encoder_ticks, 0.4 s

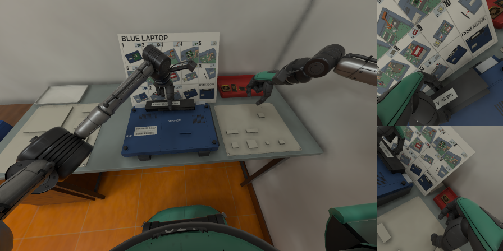R joints 105 82 -103 114 78 -48 18, 506 -307 104, 1 0 -100, 94 33 1, 21, tips 14 22 124, 15 72 125, 7 44 74, -10 40 66, -22 39 59. L joints 61 13 -50 83 33 -95 46, 561 23 47, -29 -1 -96, -96 0 29, 45, tips 16 -16 125, 24 -76 126, 7 -76 125, -10 -43 56, -22 -42 51. Torso joints 236. Base. Head -6 46. Camera 137 -8 453, 59 -7 -80, -10 -100 1
3246,2980,873,3349,2936,1503,2248,21,14,22,124,15,72,125,7,44,74,-10,40,66,-22,39,59,2743,2195,1483,2988,2426,963,2568,45,16,-16,125,24,-76,126,7,-76,125,-10,-43,56,-22,-42,51,236,0,0,2048,1983,2568

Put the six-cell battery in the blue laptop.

3246,2977,873,3345,2937,1503,2247,21,15,22,124,15,72,126,6,44,75,-10,40,65,-21,39,59,2732,2193,1478,2974,2418,984,2566,30,20,-58,111,22,-56,121,6,-56,119,-11,-43,56,-21,-41,52,236,0,0,2048,1983,2568
